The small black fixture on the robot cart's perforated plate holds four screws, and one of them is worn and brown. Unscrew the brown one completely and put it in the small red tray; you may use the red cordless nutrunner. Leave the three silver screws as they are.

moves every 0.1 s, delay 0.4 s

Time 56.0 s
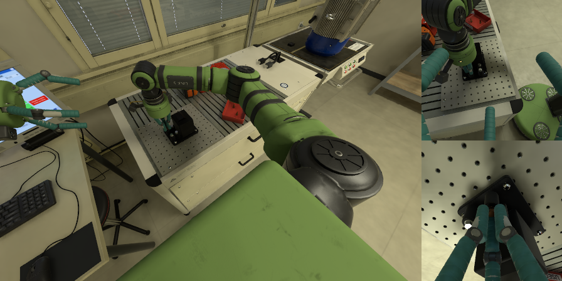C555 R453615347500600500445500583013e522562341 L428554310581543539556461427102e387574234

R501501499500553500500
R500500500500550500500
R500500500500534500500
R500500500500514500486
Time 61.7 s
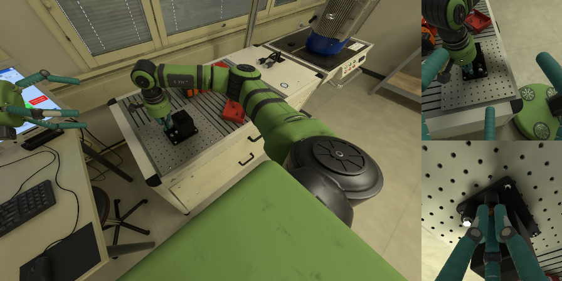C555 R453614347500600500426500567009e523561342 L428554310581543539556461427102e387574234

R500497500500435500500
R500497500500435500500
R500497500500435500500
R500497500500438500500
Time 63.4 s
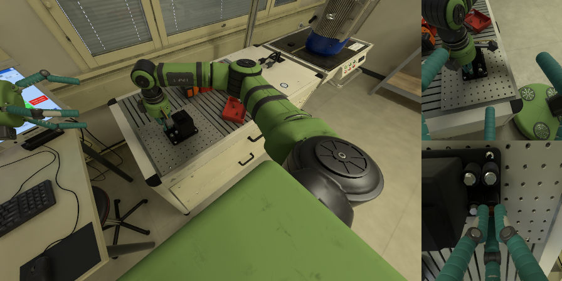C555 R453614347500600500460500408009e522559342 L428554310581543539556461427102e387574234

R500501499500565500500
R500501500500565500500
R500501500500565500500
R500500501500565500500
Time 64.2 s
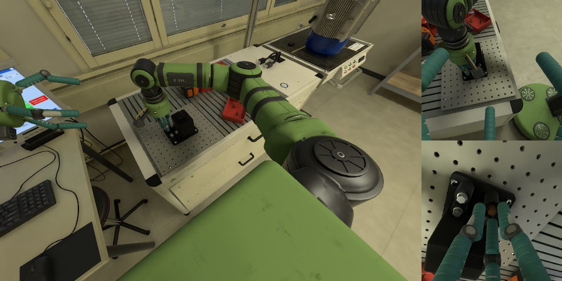C555 R453614347500600500401500517018e523560342 L428554310581543539556461427102e387574234

R500501500500565500500
R500500499500565500500
R500500499500565500500
R500500500500565500500
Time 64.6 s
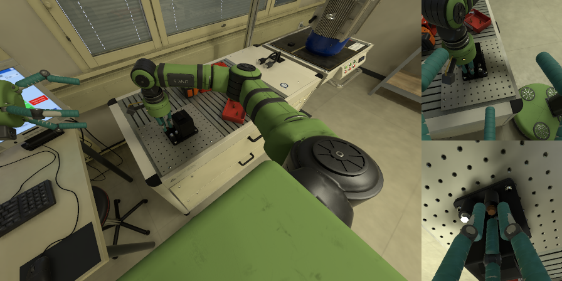C555 R453614347500600500444500583018e523562342 L428554310581543539556461427102e387574234

R500500500500565500500
R500501501500565500500
R500501500500565500500
R500500500500565500500
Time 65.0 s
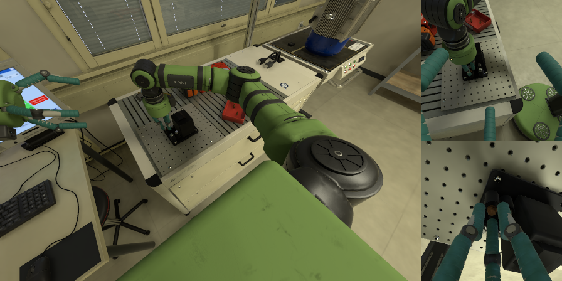C555 R453614347500600500521500598018e522563341 L428554310581543539556461427102e387574234

R500500500500565500500
R500500500500565500500
R500500500500565500500
R500500500500565500500
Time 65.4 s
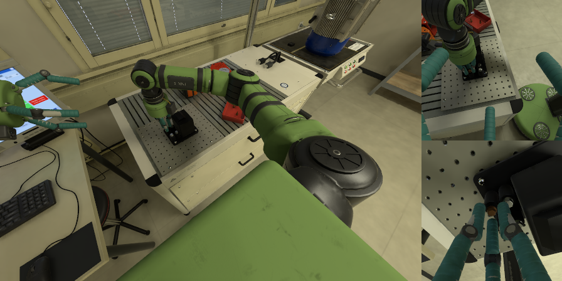C555 R453614347500600500585500553018e522565341 L428554310581543539556461427102e387574234

R500501500500565500500
R500501500500562500500
R500500500500543500500
R500500500500518500482
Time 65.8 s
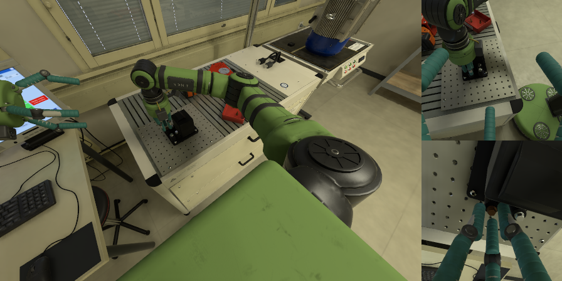C555 R453614347500600500597500475018e522568340 L428554310581543539556461427102e387574234

R500500500500484500500
R500500500500457500500
R500499500500441500500
R500499500500436500500
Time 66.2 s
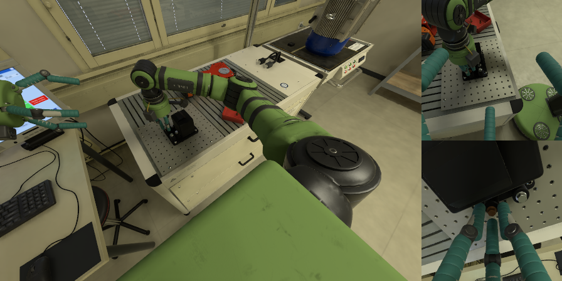C555 R453614347500600500561500421018e521569340 L428554310581543539556461427102e387574234

R500499500500435500500
R500499500500435500500
R500499500500435500500
R500499500500435500500
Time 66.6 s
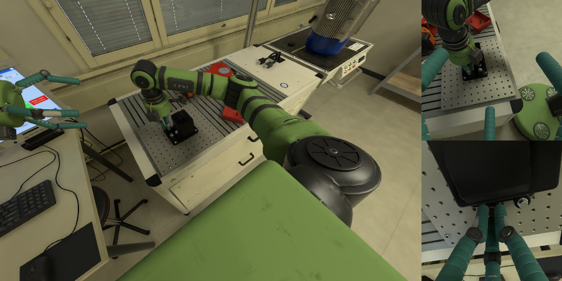C555 R453615347500600500592500460009e522567340 L428554310581543539556461427102e387574234

R500499500500435500500
R500499500500435500500
R500499500500435500500
R500499500500435500500
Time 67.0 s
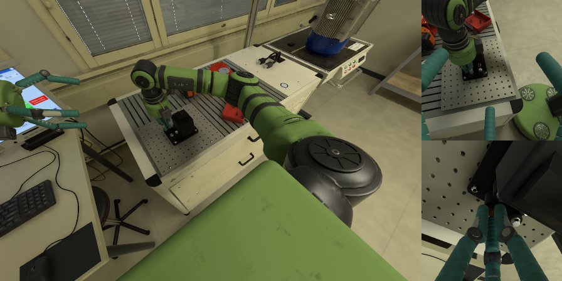C555 R453615347500600500592500539009e522565341 L428554310581543539556461427102e387574234

R501499500500435500500
R501499500500435500500
R501499500500434500500
R500498500500434500500
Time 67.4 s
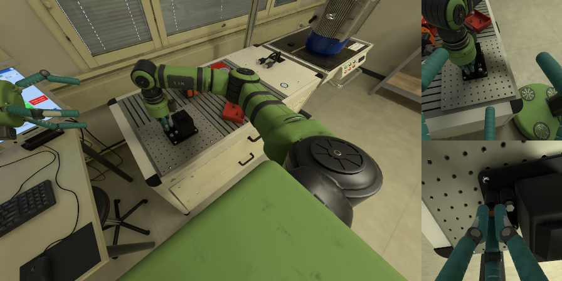C555 R453614347500600500536500593009e522563341 L428554310581543539556461427102e387574234

R500498499500435500500
R500498499500435500500
R500498499500435500500
R500498499500435500500
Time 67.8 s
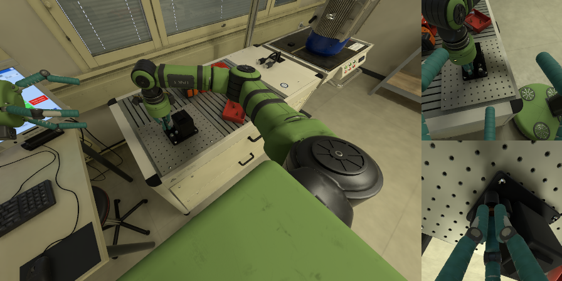C555 R453614347500600500458500591009e523562342 L428554310581543539556461427102e387574234

R500498499500435500500
R500498499500435500500
R500498499500435500500
R500498499500434500500
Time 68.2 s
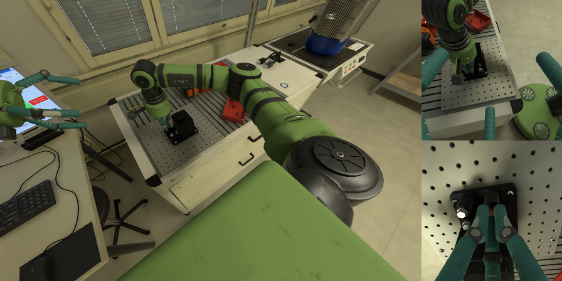C555 R453614347500600500405500532009e523560342 L428554310581543539556461427102e387574234

R500498500500434500500
R500498500500438500500
R500498500500457500500
hold
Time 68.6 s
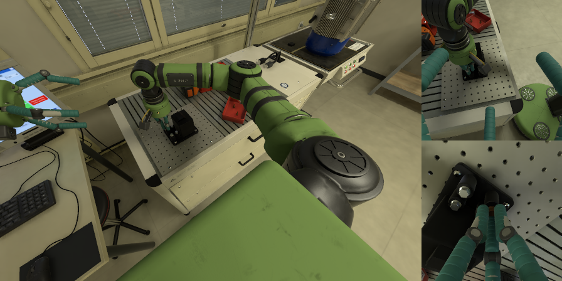C555 R453614347500600500411500454009e523559342 L428554310581543539556461427102e387574234

hold
hold
hold
R500498500500522500514
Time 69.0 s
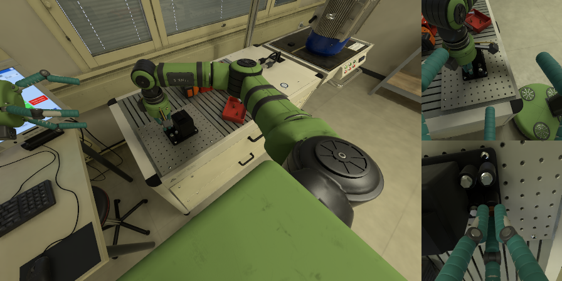C555 R453614347500600500458500409009e523558342 L428554310581543539556461427102e387574234

R500498500500545500509
R501499500500560500500
R501501500500564500500
R500501500500565500500
